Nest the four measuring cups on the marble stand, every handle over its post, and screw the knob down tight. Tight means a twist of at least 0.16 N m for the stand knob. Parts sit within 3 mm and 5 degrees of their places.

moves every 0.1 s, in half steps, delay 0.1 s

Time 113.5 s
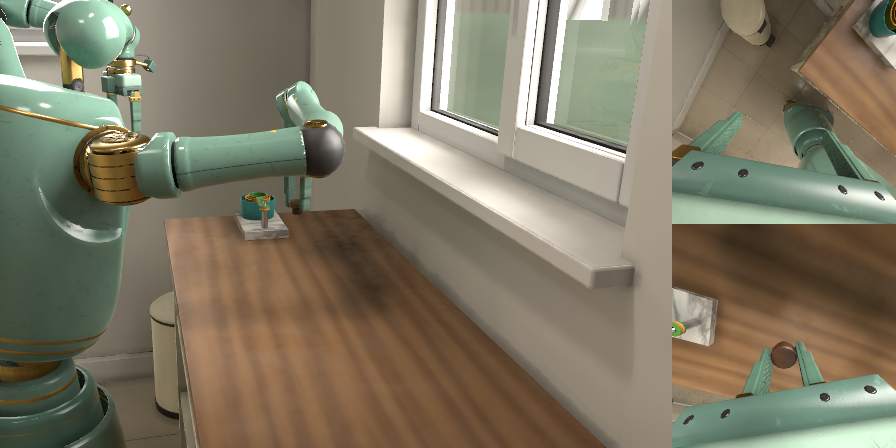C517 R482603608500600499576499435033e495555536 L376573669501600501565500424110e305506658

R472494555501464499500
R472494553500466500500
R470496551500466500500
R473498548501468499500
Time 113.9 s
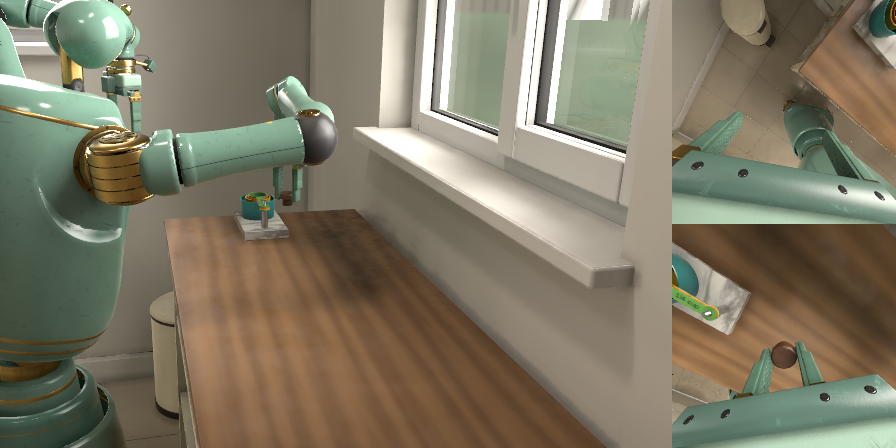C517 R476602620500600499590499457033e492553549 L376573669501600501565500424110e305506658

R474496547503468500500
R474496544501468501500
R476498542500468500500
R477500541501468499500
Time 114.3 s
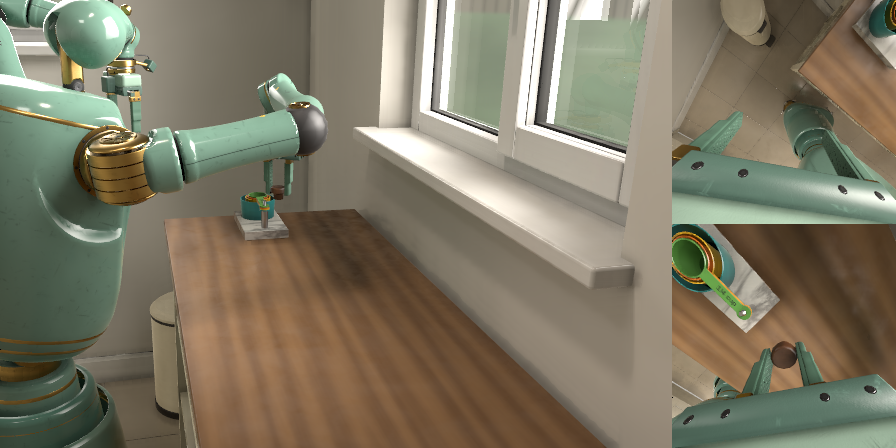C517 R471601630500600499598500481033e487551559 L376573669501600501565500424110e305506658

R475500540503468500500
R477500538501468501500
R477500538500466500500
R479502535500468500500
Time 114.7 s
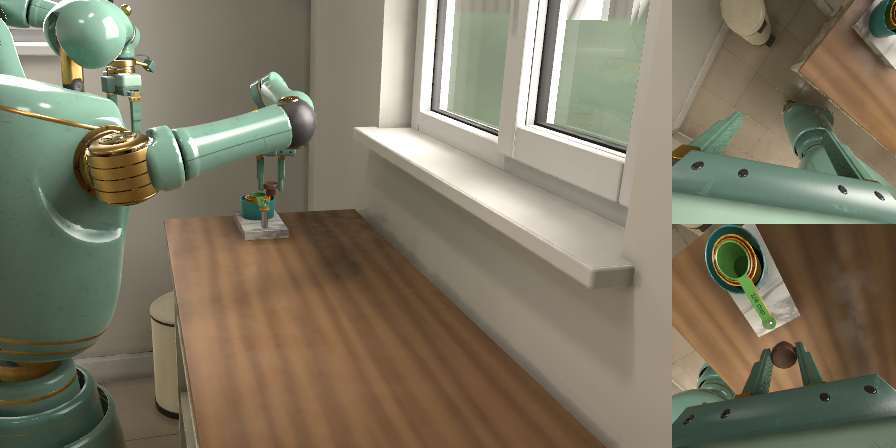C517 R466602638500600499600500502033e482550568 L376573669501600501565500424110e305506658

R482504529500472500500
R487504521501478499500
R492502515501484499500
R496504507
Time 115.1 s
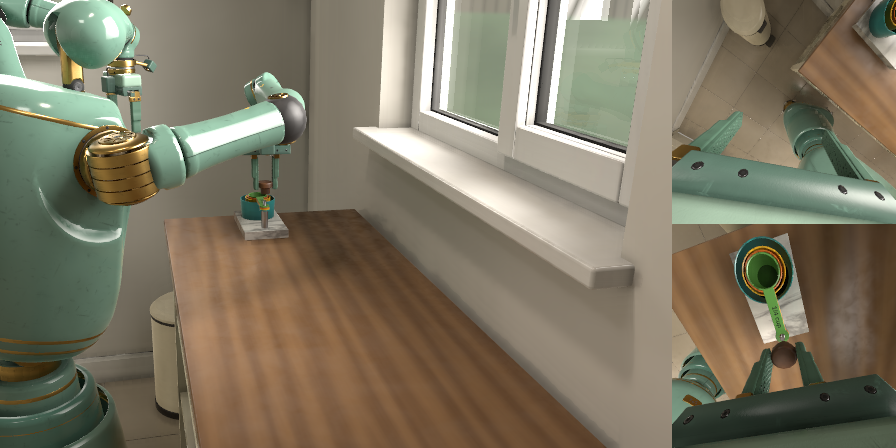C517 R462603645501600499597499525033e477549574 L376573669501600501565500424110e305506658

R499506501501498501500
R499508499501498501500
R499508499500498500500
R500508500
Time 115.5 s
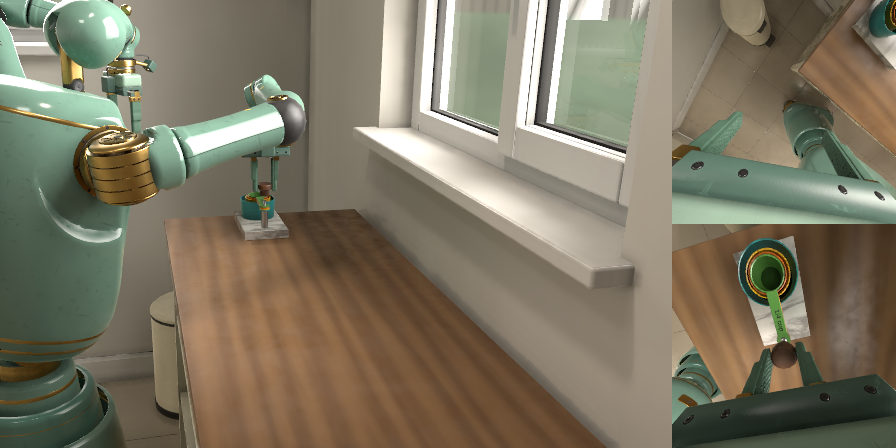C517 R462604646500600500596500528033e477550575 L376573669501600501565500424110e305506658

hold
hold
R500500497
hold
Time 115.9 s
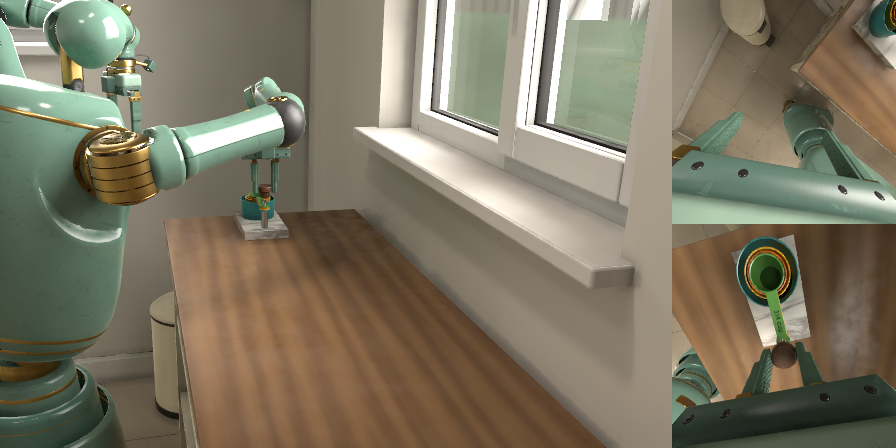C517 R462605646500600499596500528033e477551575 L376573669501600501565500424110e305506658

hold
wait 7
R499502501
R499504501
R499504501
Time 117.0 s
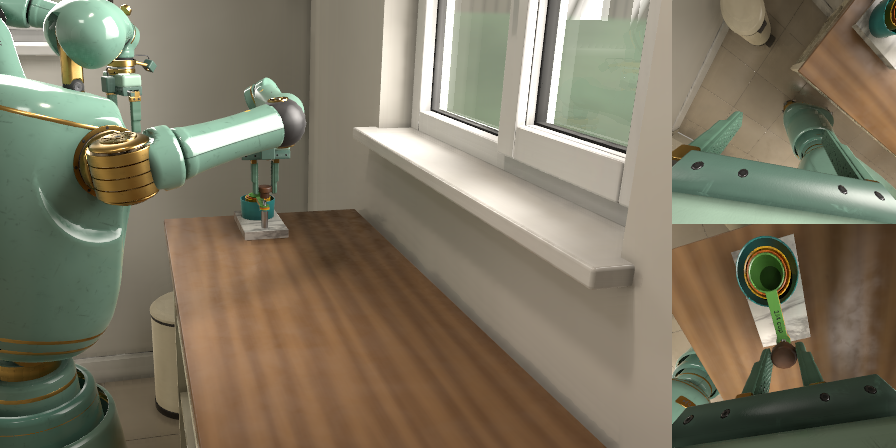C517 R462606646500600499596500528033e477551575 L376573669501600501565500424110e305506658

R499504499
R499504499
hold
R499500499
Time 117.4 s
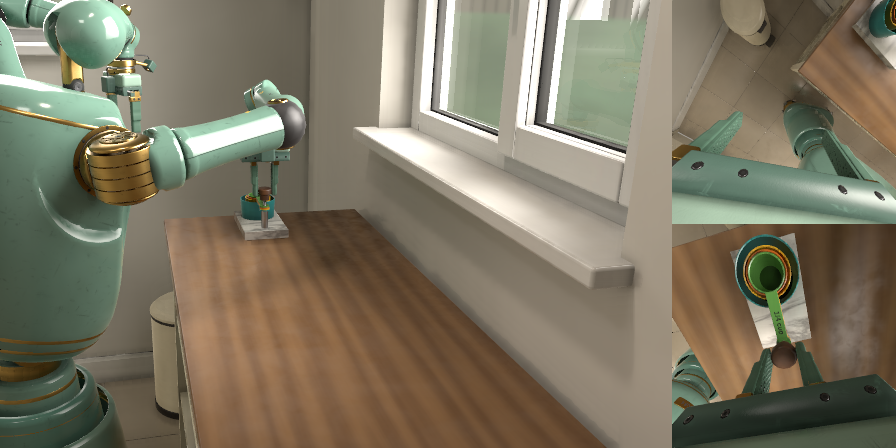C517 R462607646500600499596500528033e477552575 L376573669501600501565500424110e305506658

R499502499
hold
R500500500
R500500500
R499502499
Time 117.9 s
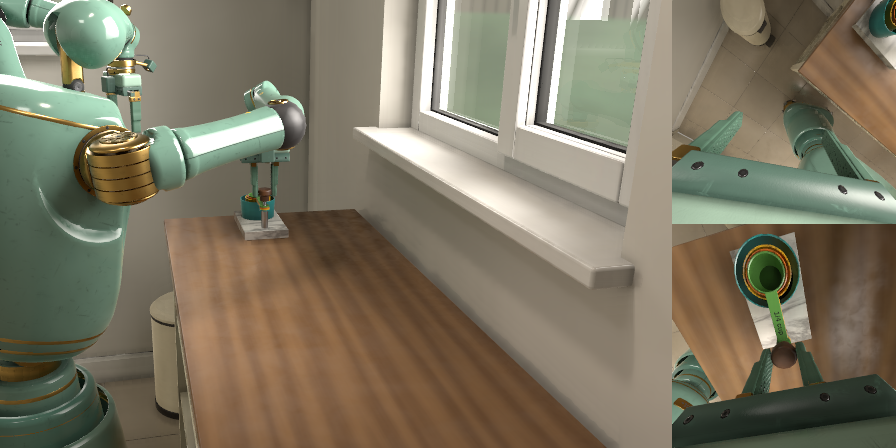C517 R462607646500600499596500528033e477552575 L376573669501600501565500424110e305506658

R499502499
R500502500
hold
hold
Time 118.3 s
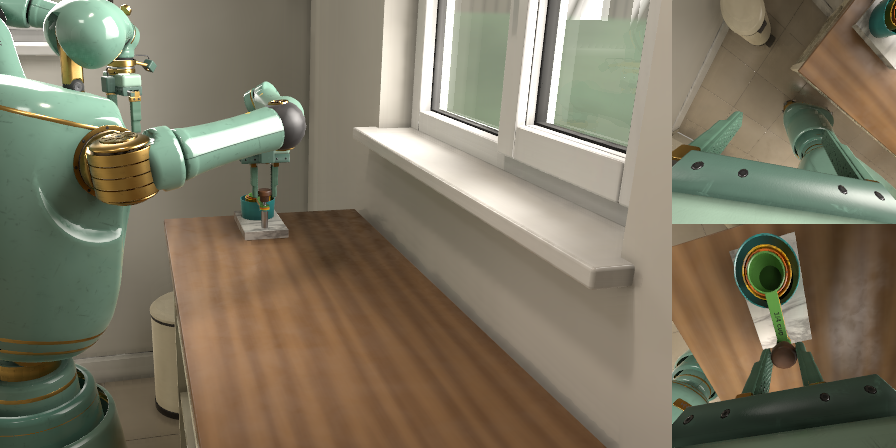C517 R462608646500600499596500528033e477553576 L376573669501600501565500424110e305506658

R499500499
R499502499
hold
hold
R499500499
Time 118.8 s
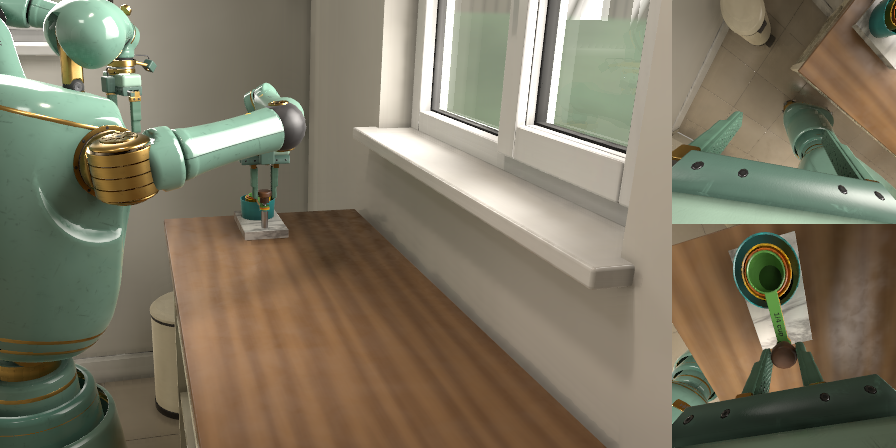C517 R462609646500600499596500528033e477553576 L376573669501600501565500424110e305506658

R500502497
hold
R499498499
hold
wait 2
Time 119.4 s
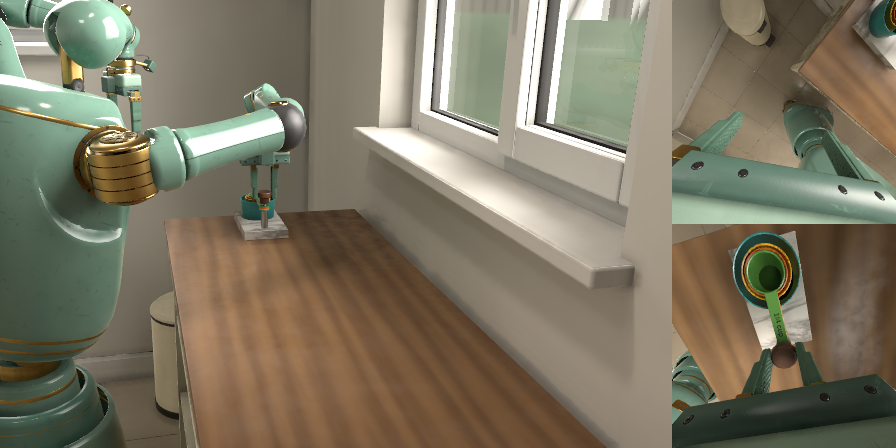C517 R462609646500600499596500528033e477553576 L376573669501600501565500424110e305506658

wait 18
R501498499500502500500
R501500499500512500500
R500502500500528500500
R500502500500546500500
R500504500500562500500
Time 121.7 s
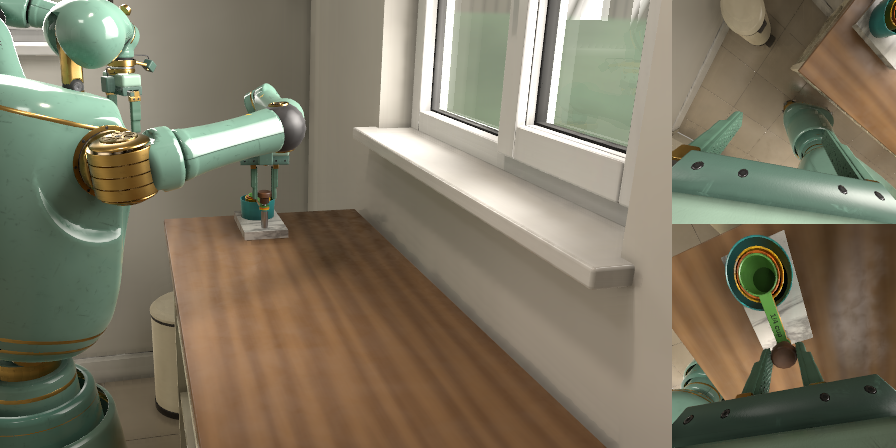C517 R462609646500600499599500514033e477554576 L376573669501600501565500424110e305506658

R501502499500578500500
R501502499500590500500
R500502500500592500500
R499500499500592500500
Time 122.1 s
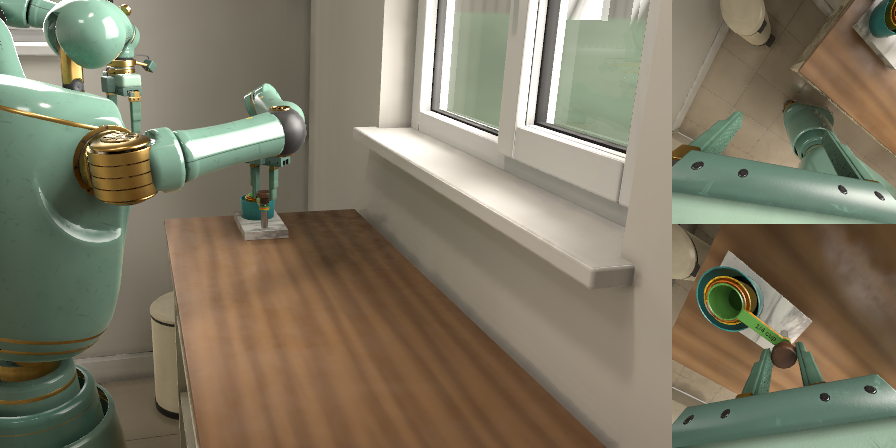C517 R462609646500600499589500455033e477555576 L376573669501600501565500424110e305506658

R499500499500594500500
R499500499500594500500
R499502499500592500500
R500500500500592500500
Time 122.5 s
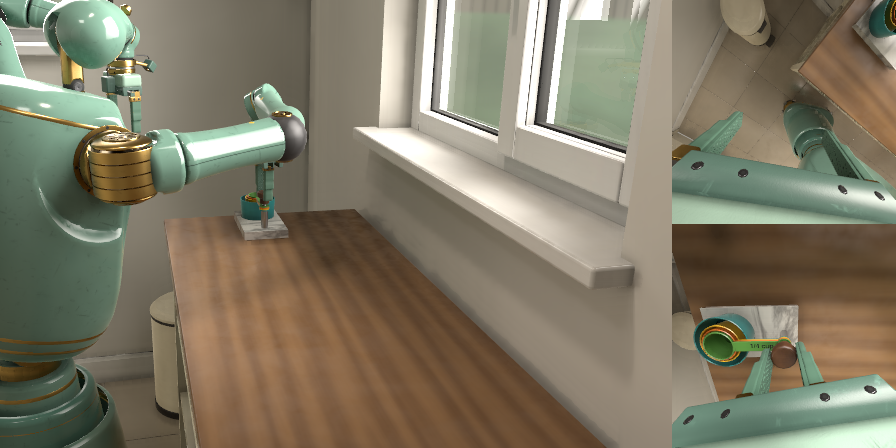C517 R461609646500600500539500408033e478558576 L376573669501600501565500424110e305506658

R499500499500590500500
R499500499500592500500
R499502499500592500500
R500500500500592500500
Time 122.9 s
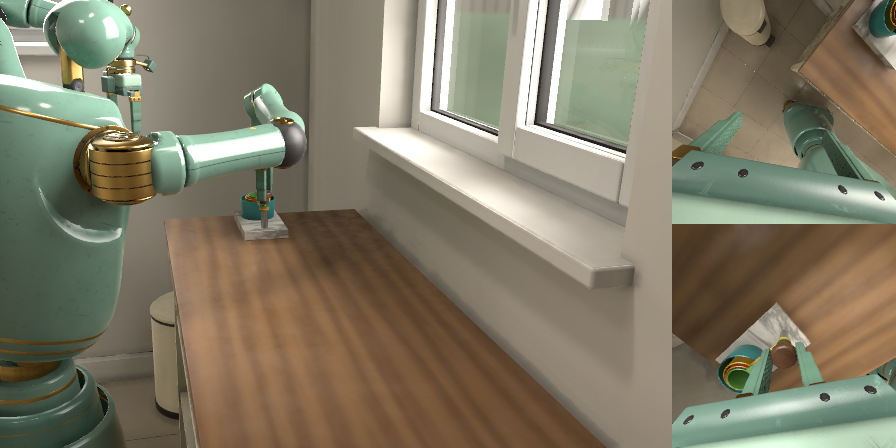C517 R461609646500600500480500402033e477561576 L376573669501600501565500424110e305506658

R500500500499592501500
R500500500500592500500
R500500500500592500500
R500502500500588500500
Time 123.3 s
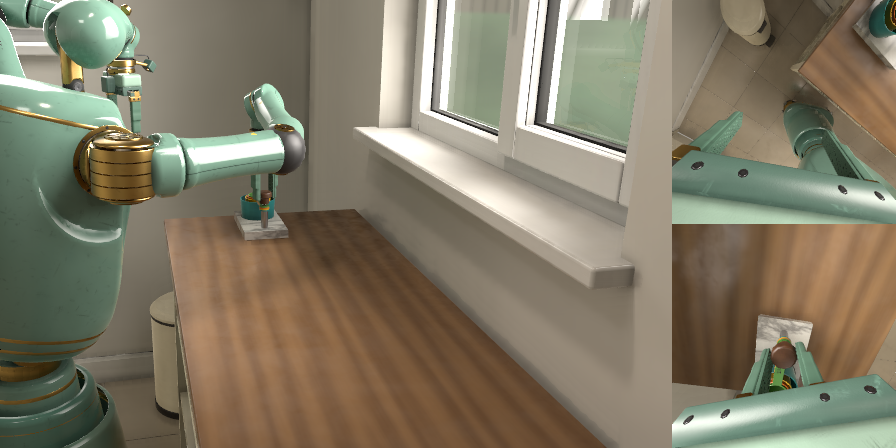C517 R462609647500600500417500445033e477564577 L376573669501600501565500424110e305506658

R500502500501574501500
R500500500501558501500
R500500500500542500500
R500500500500528500500
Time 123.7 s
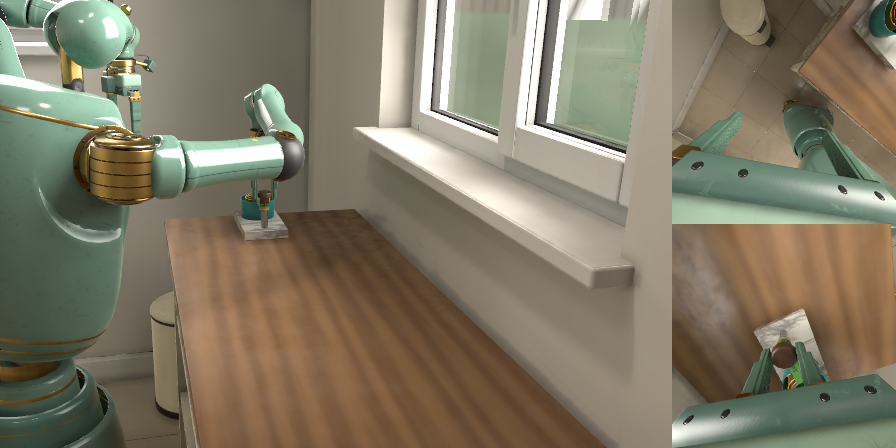C517 R462609647499600500400499494033e477568577 L376573669501600501565500424110e305506658

hold
R500500500500504500500
hold
hold
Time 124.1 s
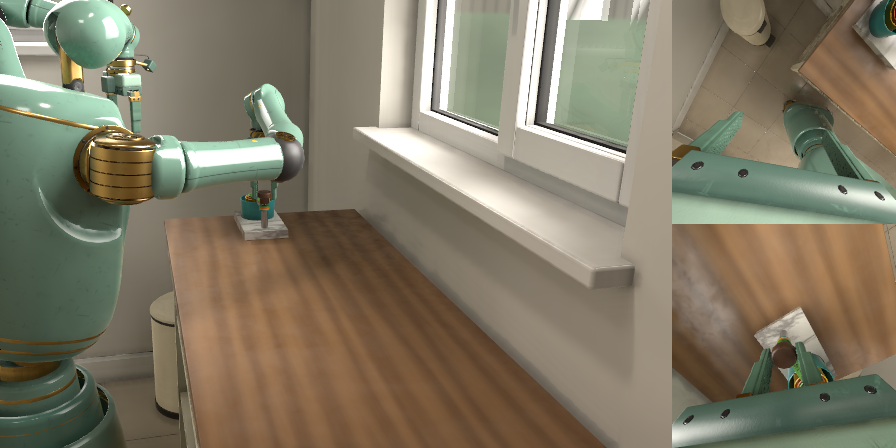C517 R462609647499600500400499503033e476568577 L376573669501600501565500424110e305506658

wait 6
R500500500500500500504
hold
hold
hold
hold
hold
R500500500500500500518 Le498508509
hold
hold
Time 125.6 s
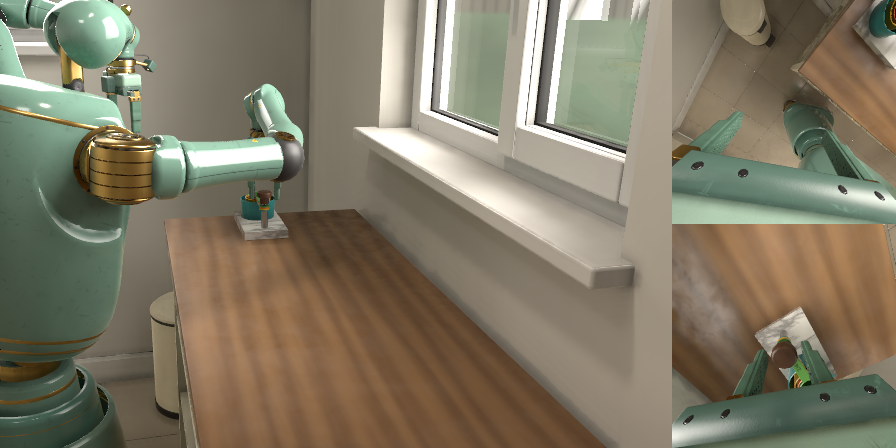C517 R462609647500600500400500503047e476568577 L376573669501600501565500424110e305507659

hold
hold
R499498499
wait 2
R500498500500486500500
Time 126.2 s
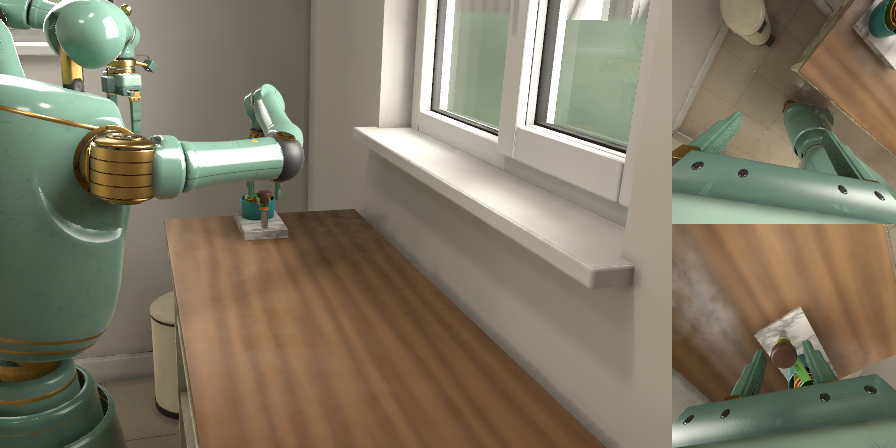C517 R462609647500600500400500503051e476568577 L376573669501600501565500424110e305507659

R500498500500440500500
R499500499500400500500
R500500497500386500500
R500498497501382501500
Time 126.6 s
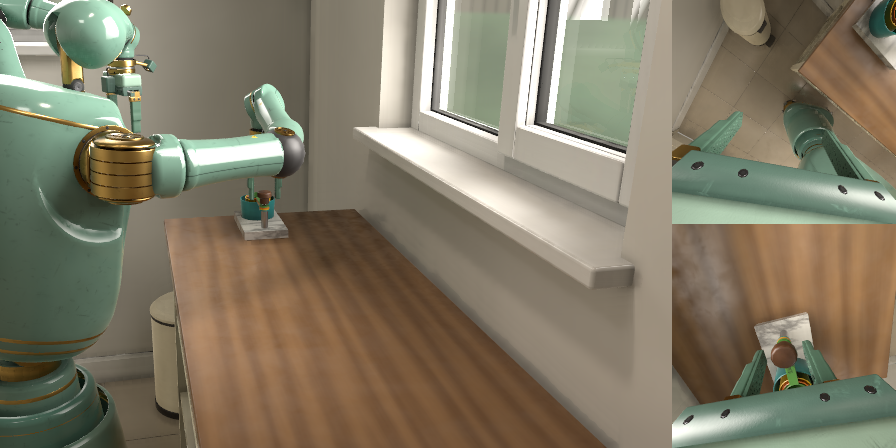C517 R462609647500600500407500463051e477565577 L376573669501600501565500424110e305507659

R500498500503382500500
R500498500501382499500
R500498500500382500500
R499498499500382500500
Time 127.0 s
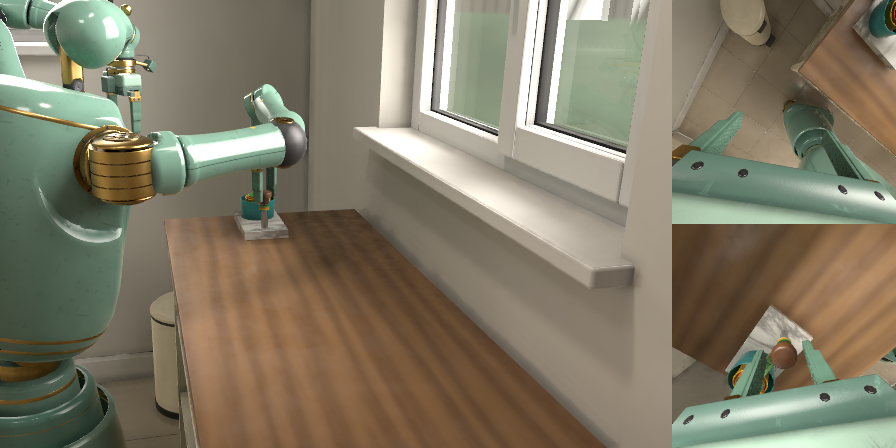C517 R461609646500600500471500404051e478560576 L376573669501600501565500424110e305507659

R499498499500382500500
R500498500501380501500
R500498500501382501500
R500498497501382499500
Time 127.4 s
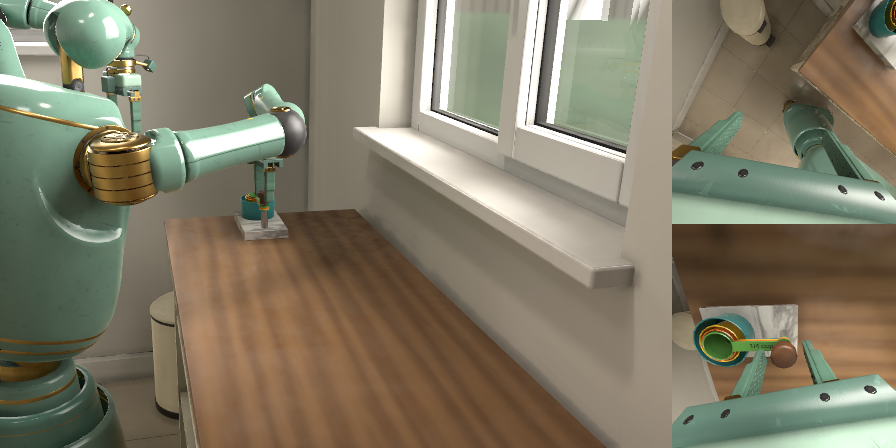C517 R461609646499600500557500418051e477555576 L376573669501600501565500424110e305507659

R499500499501382499500
R500498500500396500500
R500498500500442500500
R499498499501482501500
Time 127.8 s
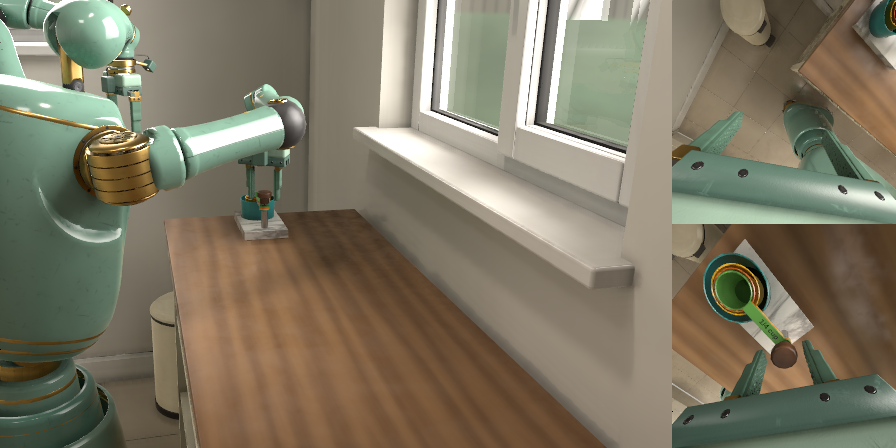C517 R462609646500600500599500490051e477552575 L376573669501600501565500424110e305507659

hold
hold
R500500500
hold
hold
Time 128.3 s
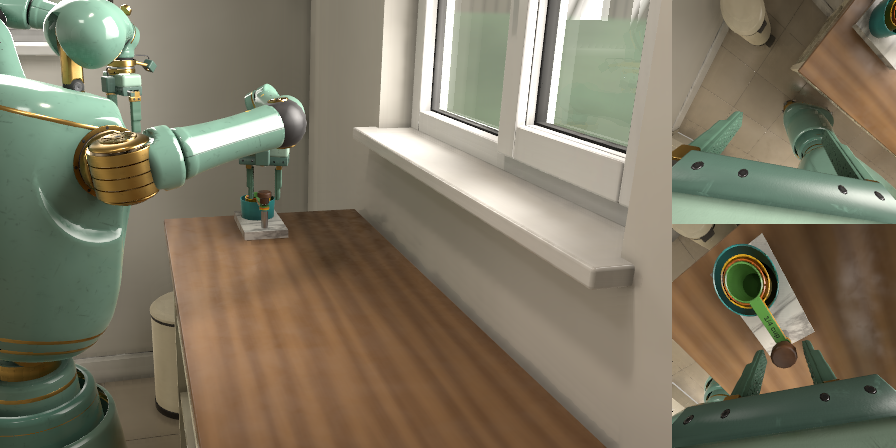C517 R462609646499600500600501498051e477552575 L376573669501600501565500424110e305507659

R499498499500502500494
hold
hold
R500498500500500500494
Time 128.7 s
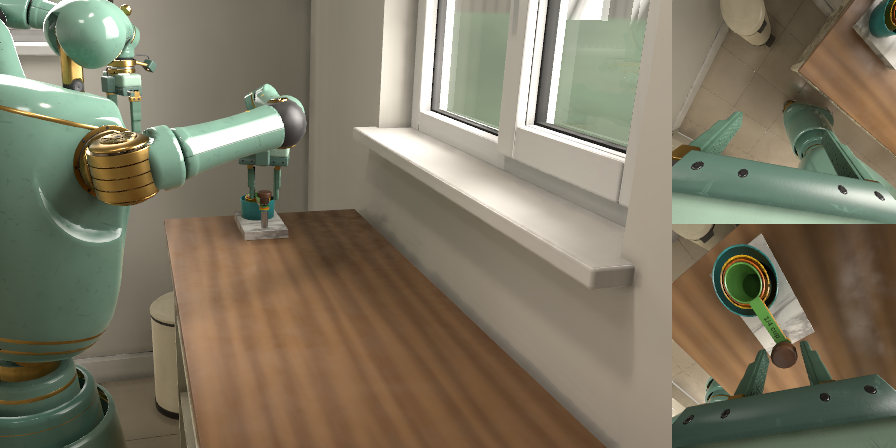C517 R462609646499600500600501497045e477552575 L376573669501600501565500424110e305507659

hold
R500500500499500499494
hold
R499500499500500500494
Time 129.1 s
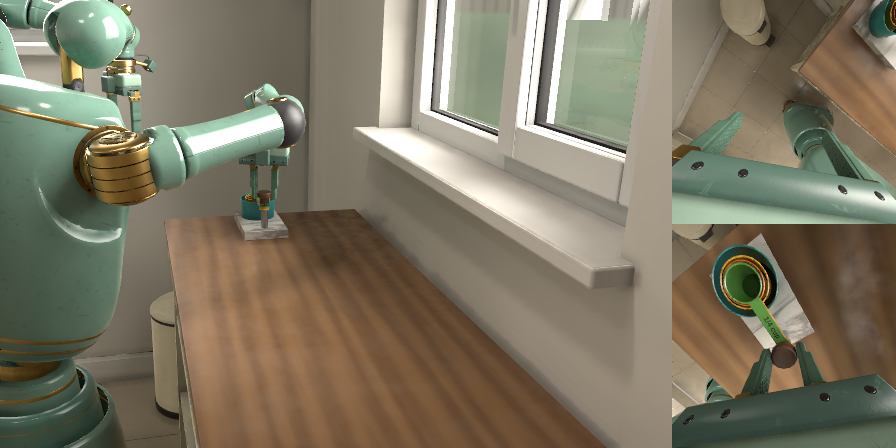C517 R462609646500600499600500497034e477551575 L376573669501600501565500424110e305507659

hold
R499500499500500500494
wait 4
R499500499500504500500
R499500499500514500500
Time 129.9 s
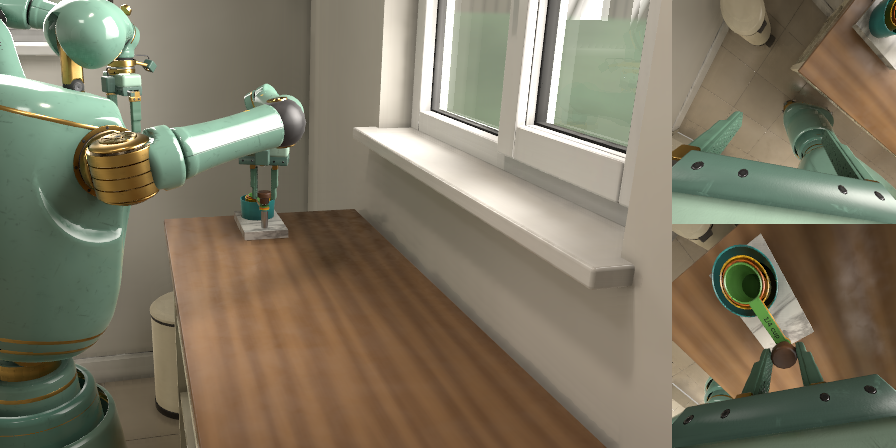C517 R462609646500600500600500497033e477551575 L376573669501600501565500424110e305507659

R500498500500526500500
R500498500500530500500
R500498500500530500500
R500498500500532500500
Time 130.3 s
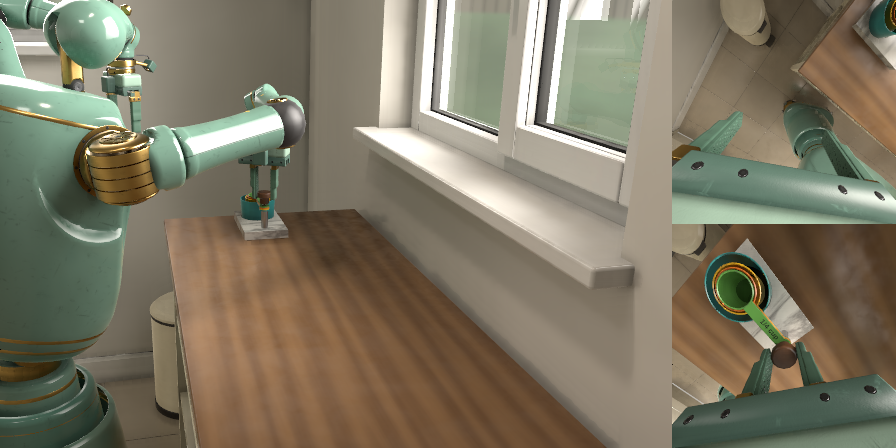C517 R462609646500600500599500484033e477552576 L376573669501600501565500424110e305507659

R500498500500532500500
R500498500501530501500
R500498500501530501500
R500498500500530500500
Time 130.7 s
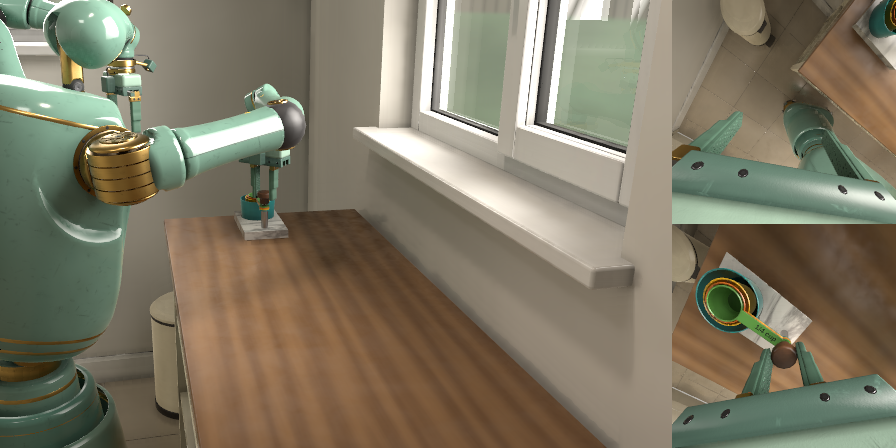C517 R462609646499600500591500459033e477553575 L376573669501600501565500424110e305507659

R500498500500530500500
R499498499500530500500
R500498497500532500500
R500498497500532500500
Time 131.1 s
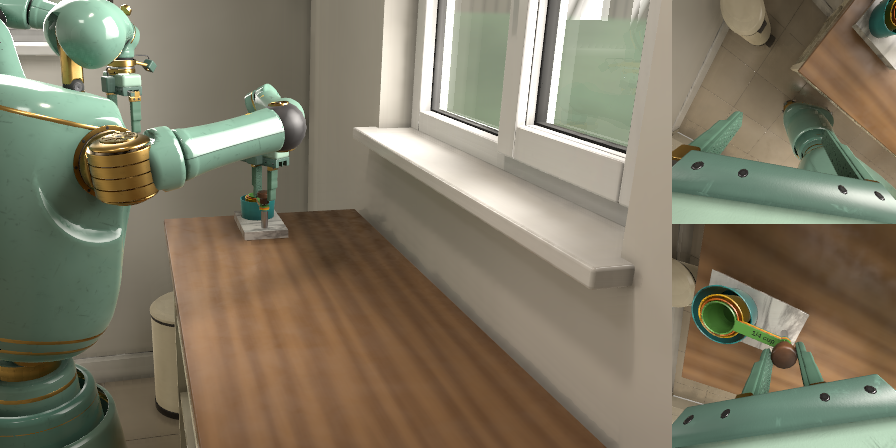C517 R462609646499600500579500439033e477553575 L376573669501600501565500424110e305507659

R499498499500530500500
R499498499500530500500
R499498499500530500500
R499498499500530500500
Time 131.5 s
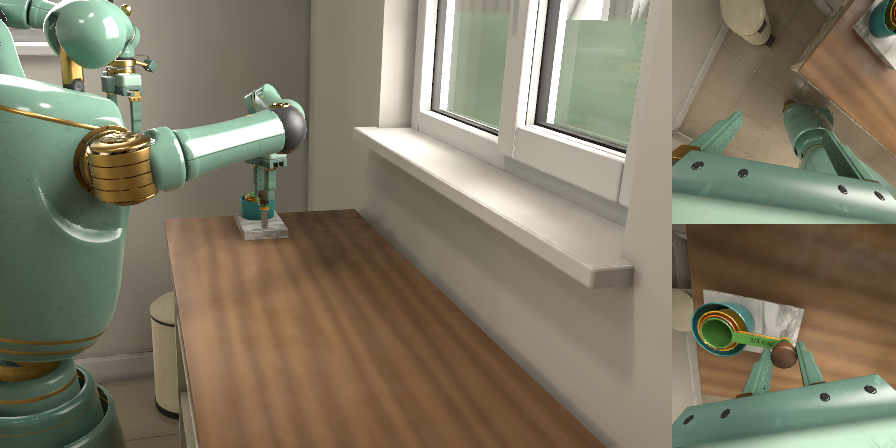C517 R461609646499600500565500424033e477554575 L376573669501600501565500424110e305507659

R500498497500526500500
R500498497500514500500
hold
hold
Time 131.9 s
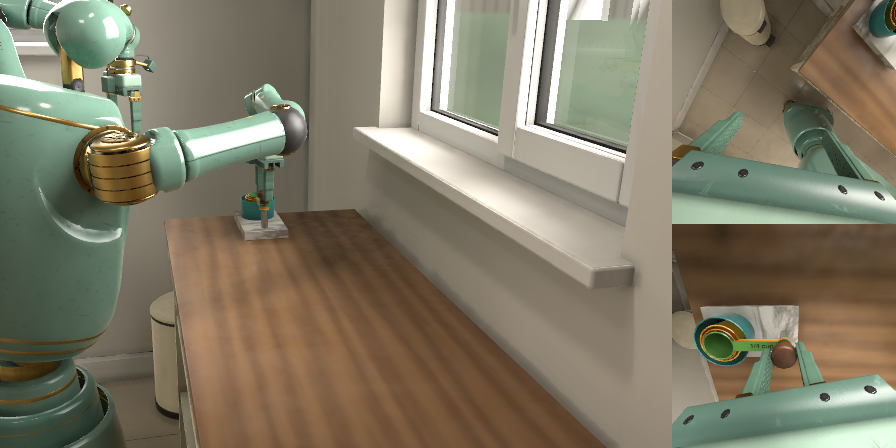C517 R461609646499600500548501412033e478555575 L376573669501600501565500424110e305507659

R499498499500510500500
R499498499500540500500
R500498497500568500500
R500498497500578500500
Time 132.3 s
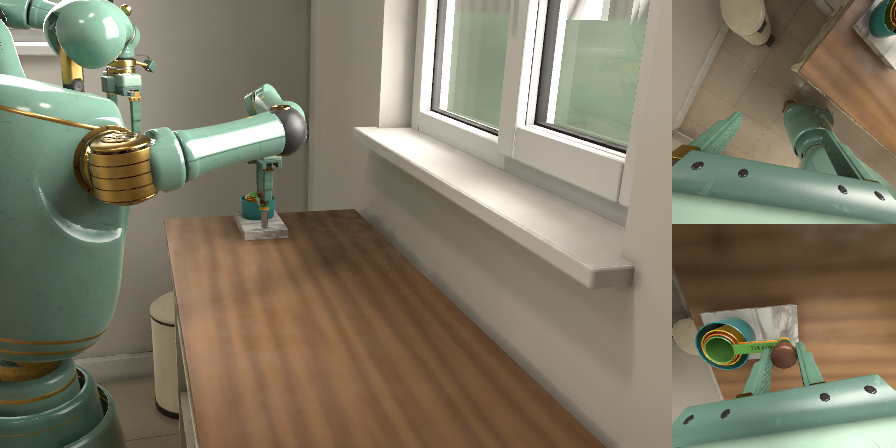C517 R461609646499600500536500407033e478555575 L376573669501600501565500424110e305507659

R501498499499580501500
R500498500499580501500
R500498500499580499500
R499498499499580499500
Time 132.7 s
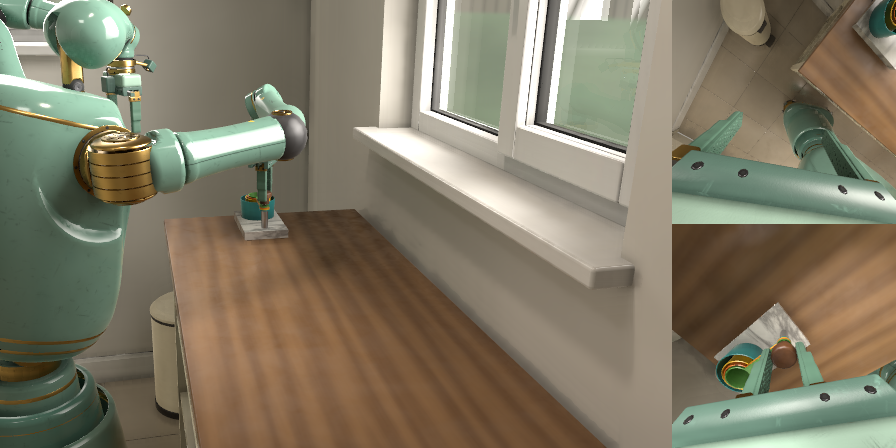C517 R461609646499600500476500403033e478558576 L376573669501600501565500424110e305507659

R499498499500580500500
R499500499500578500500
R499500499500580500500
R499498499500580500500
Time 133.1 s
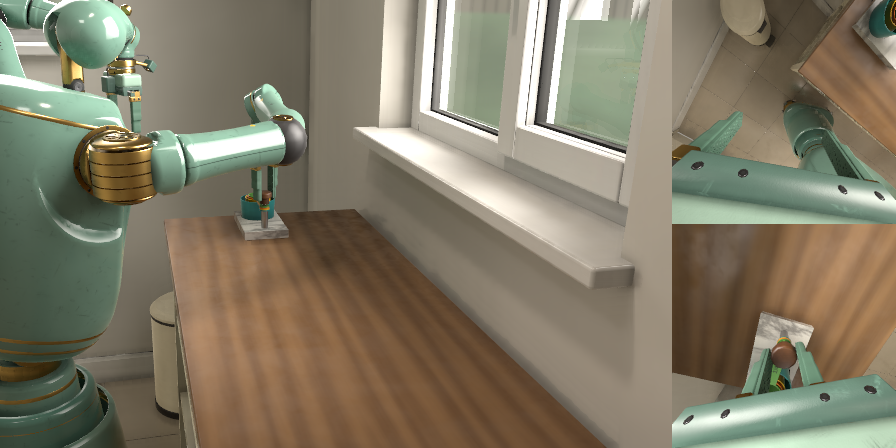C517 R462609647500600500425500433033e478560576 L376573669501600501565500424110e305507659

R499498499500578500500
R499500499500578500500
R499500499500580500500
R500500500501570501500
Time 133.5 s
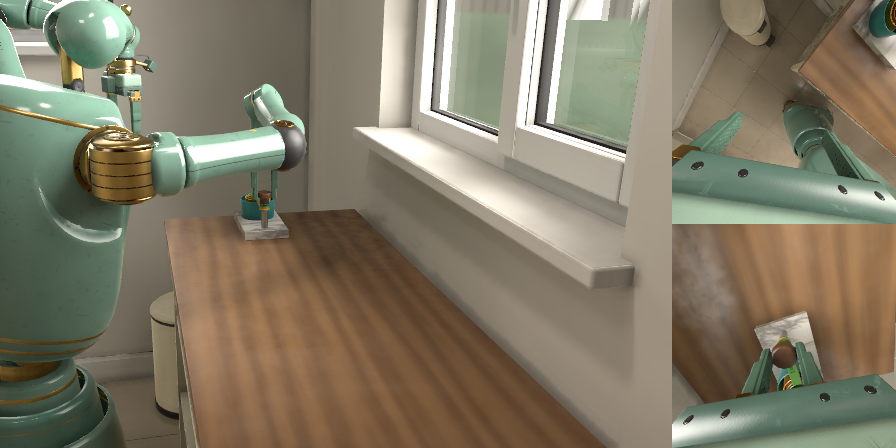C517 R462609647500600500401500488033e477563576 L376573669501600501565500424110e305507659

R500498500501540501500
R500498500500512500500
hold
hold
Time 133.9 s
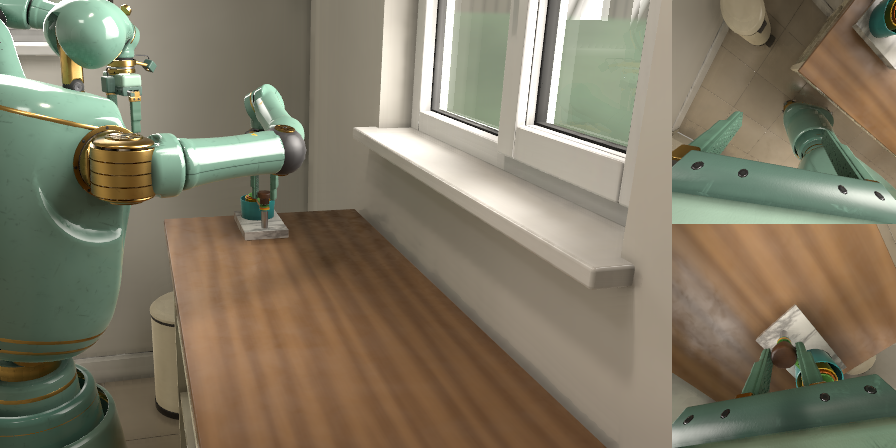C517 R462609647500600500402500520033e477565577 L376573669501600501565500424110e305507659

R500498500500500500518
hold
R499500499
hold
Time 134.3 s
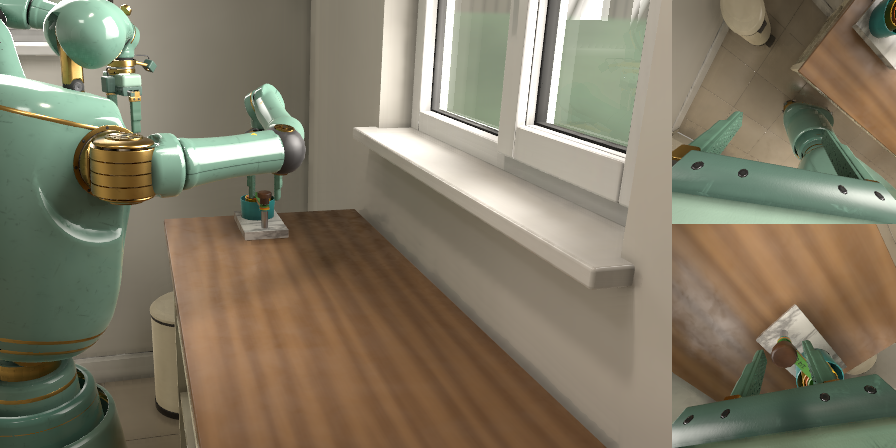C517 R462609647500600500402500521051e477564577 L376573669501600501565500424110e305507659

hold
R500498500500498500500
R500498500500464500500
R499498499500416500500
R499498499500390500500
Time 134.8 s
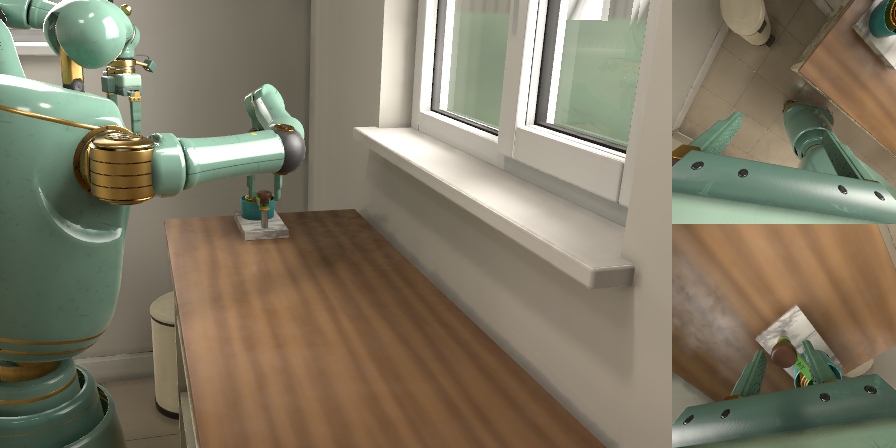C517 R462609647500600500400500510051e477564577 L376573669501600501565500424110e305507659

R500498497500382500500
R501500499501380501500
R500498500501380501500
R499498499501382499500
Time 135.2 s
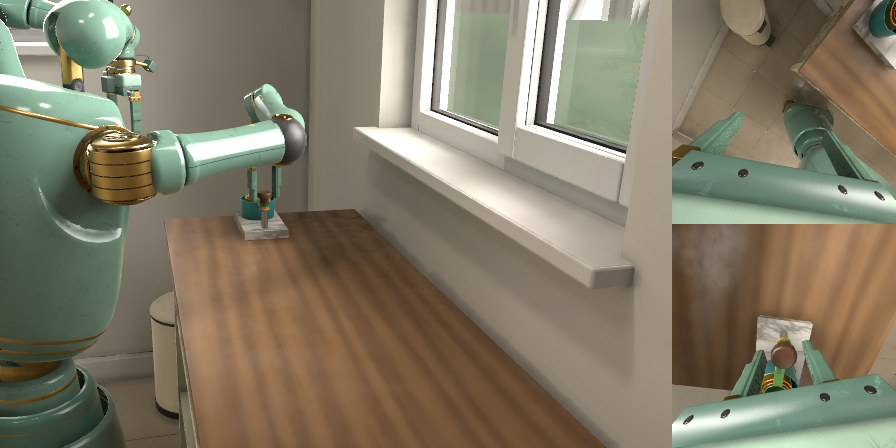C517 R462609647499600500428500430051e478559576 L376573669501600501565500424110e305507659

R499498499501384499500
R500500500500382500500
R500498500500382500500
R499498499501380501500
